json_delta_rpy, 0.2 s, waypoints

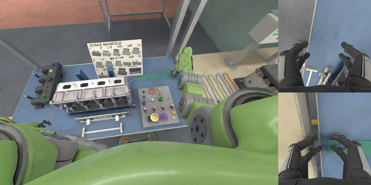R 608 -442 2, 0 -12 -99, 1 99 -12, 35, tips 18 -25 147, 18 26 146, -18 26 146, -18 -16 145. L 231 571 66, 0 0 -100, 96 27 0, 88, tips 18 52 147, 18 -52 147, -18 -52 147, -18 52 147. Base. Camera 95 -7 750, 45 -7 -89, -14 -99 0

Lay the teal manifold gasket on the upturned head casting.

{"right": {"position": {"x": -2.1, "y": -4.6, "z": 5.1}, "rotation": {"roll": 0.0, "pitch": 0.1, "yaw": -0.4}, "grip": 0.29, "thumb": {"thumb_x": 0.0, "thumb_y": -0.5, "thumb_z": 0.2}, "index": {"index_x": 0.0, "index_y": 0.1, "index_z": -0.1}, "ring": {"ring_x": 0.0, "ring_y": -12.5, "ring_z": 2.0}}, "left": {"position": {"x": 0.3, "y": -0.1, "z": 0.3}, "thumb": {"thumb_x": 0.0, "thumb_y": 0.2, "thumb_z": 0.0}, "index": {"index_x": 0.0, "index_y": -0.4, "index_z": 0.0}, "middle": {"middle_x": 0.0, "middle_y": -0.3, "middle_z": 0.0}, "ring": {"ring_x": 0.0, "ring_y": 0.4, "ring_z": 0.0}}}
